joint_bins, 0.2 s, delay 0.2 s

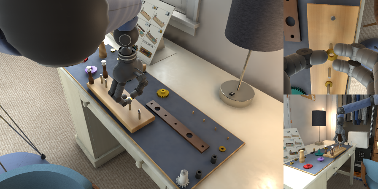R joints 103 53 -118 116 -71 -1 -39, 656 -334 96, 0 0 -100, -98 -18 0, 8, tips 0 -17 159, 15 14 160, -15 14 161. Torso joints 704. Base. Camera 402 -949 701, 33 67 -66, 89 -45 -1

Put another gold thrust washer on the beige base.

126 128 128 127 129 127 128 0 128 128 128 128 128 128 128 128 128 128 128 128 128
